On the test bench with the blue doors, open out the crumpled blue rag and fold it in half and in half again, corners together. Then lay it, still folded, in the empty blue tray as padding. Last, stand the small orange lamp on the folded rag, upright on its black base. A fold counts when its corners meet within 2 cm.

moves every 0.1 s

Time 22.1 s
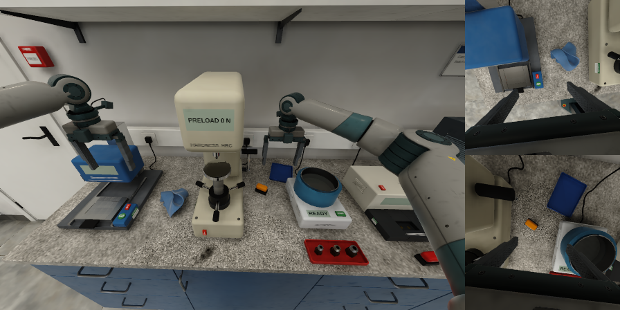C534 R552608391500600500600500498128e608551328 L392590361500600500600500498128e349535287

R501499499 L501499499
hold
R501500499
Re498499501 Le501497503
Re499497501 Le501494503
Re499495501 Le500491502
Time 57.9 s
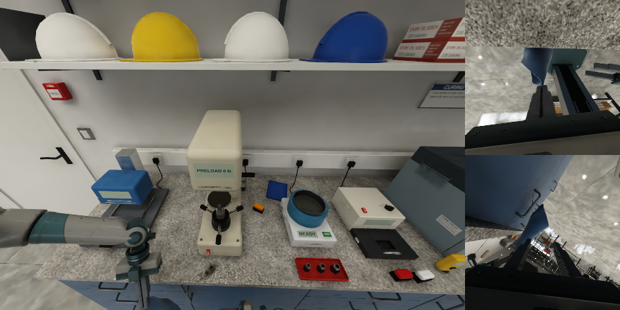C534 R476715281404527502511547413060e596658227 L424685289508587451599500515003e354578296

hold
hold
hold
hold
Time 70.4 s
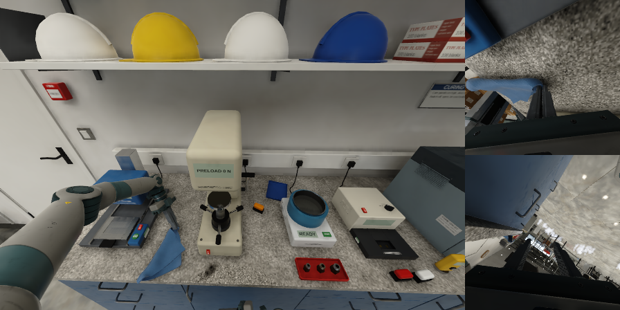C534 R476715281404527502511548413060e596658227 L425695368538584461529529591003e390593323

L502501521
L500501508503502501500
hold
hold
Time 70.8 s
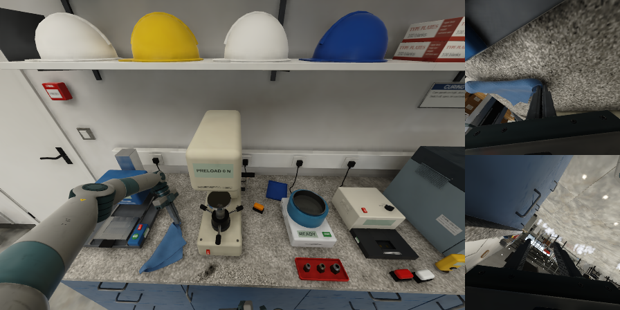C534 R476715281404527502511548413060e595658227 L426695374536586463532526591003e395594326

hold
L501499499
hold
hold
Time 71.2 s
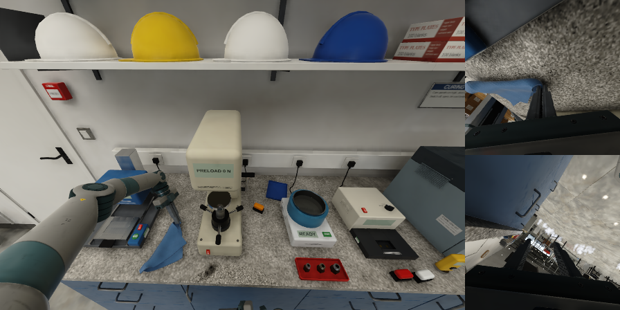C534 R476715281404527502511547413060e596658227 L426695374536586463533526591003e395593326

L500499498500500500500
hold
hold
L501499499
hold
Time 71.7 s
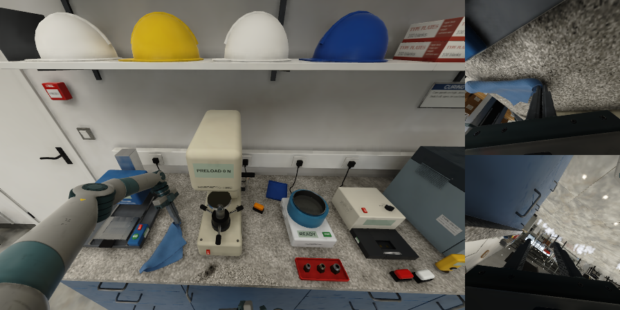C534 R476715281404527502511547413060e596658227 L426694374536585463532526591003e395593326

hold
L501499499501500500537
hold
hold
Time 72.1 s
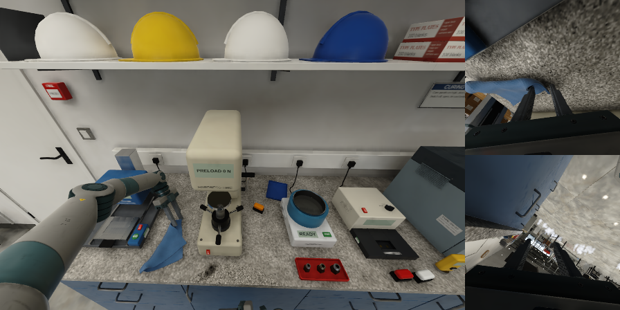C534 R476715281404527502511547413060e596658227 L426695374536586463532526591040e395593325

hold
L500497499501501501500
L499490502506504504500
L499481505512507508500
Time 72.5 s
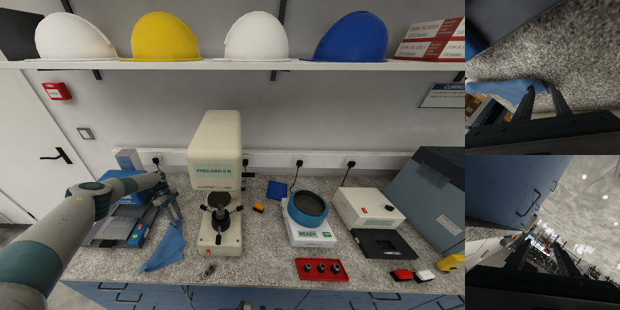C534 R476715281404527502511547413060e596658226 L426694374533587465534524591040e394592325

L499473502516513509500
L499470493518518510500
L500469483519524509500
L500469474520529509500e463453485
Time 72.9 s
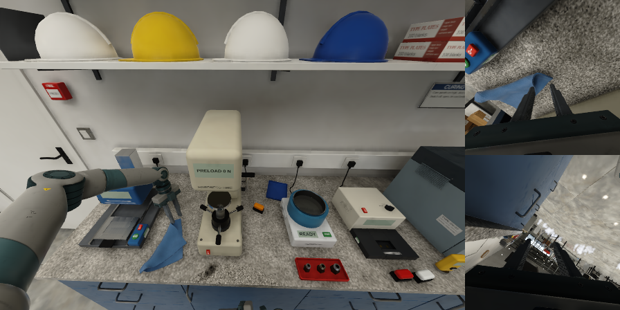C534 R476715281404527502511547413060e596658227 L425685373517596478550511586040e382578323

L501469469520533509500e467455484
L502470465519535509500e471458484
L503473462516536507500
L504476460513536506500
